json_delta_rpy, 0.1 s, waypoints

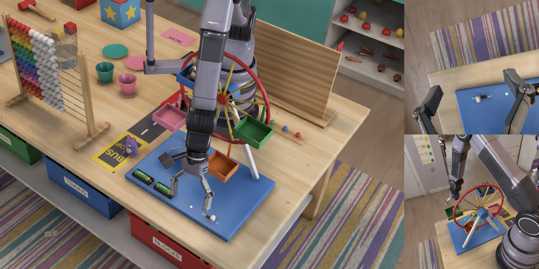R 434 -178 142, 33 -14 -93, -68 -72 -14, 80. Camera 1133 -307 1008, -72 15 -68, 15 99 6

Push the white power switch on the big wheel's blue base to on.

{"done": true}
